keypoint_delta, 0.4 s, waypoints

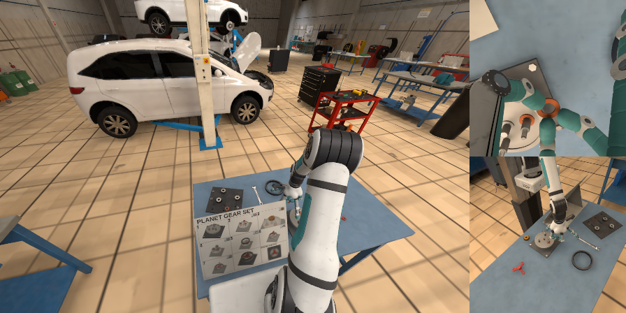R 310 780 551, -1 100 1, 87 0 49, 20, tips 0 -18 133, 104 -34 137, 11 15 133, -10 14 133, -98 -32 140. Base. Camera 883, 0 63 78, 100 0 0

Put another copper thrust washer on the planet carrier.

R591500422513500505488500491t500503498i500500500m498497498r501498499l500500500 B500500500
